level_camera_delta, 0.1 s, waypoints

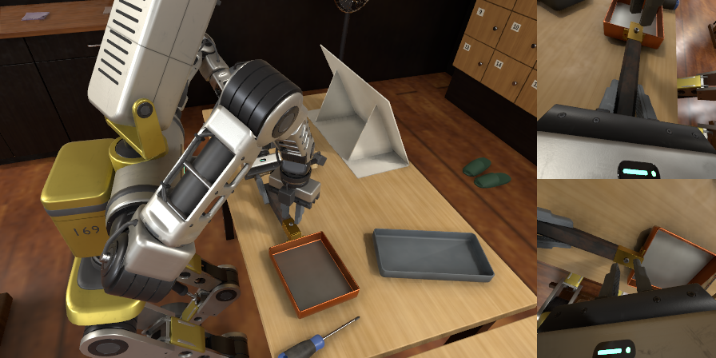R 62 644 583, 0 100 0, 84 0 -55, 25. L 16 697 698, 31 57 -76, -93 0 -37, 29. Base. Camera 732, 0 67 74, 100 -1 0

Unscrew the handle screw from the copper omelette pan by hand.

R500510500500499500497 L500500500500502500471 B501500500
